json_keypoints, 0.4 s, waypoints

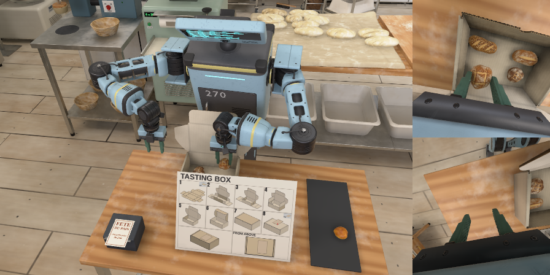R 354 -267 132, 0 0 -100, -10 100 0, 50. L 323 36 98, 1 0 -100, 7 -100 0, 42. Base. Camera 1398 291 1164, -73 -23 -64, -26 96 -4
{"right": {"points": [353.7, -267.5, 252.5, 357.1, -302.1, 132.4, 350.4, -232.4, 132.5]}, "left": {"points": [322.3, 35.7, 217.7, 325.4, 5.0, 97.7, 321.1, 67.1, 97.8]}, "base": [0.0, 0.0, 0.000]}

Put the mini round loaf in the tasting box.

{"right": {"points": [353.8, -267.6, 252.2, 357.1, -302.3, 132.1, 350.4, -232.4, 132.3]}, "left": {"points": [322.5, 37.0, 151.9, 325.6, -3.4, 32.0, 320.1, 76.8, 31.8]}, "base": [0.1, 0.0, 0.000]}
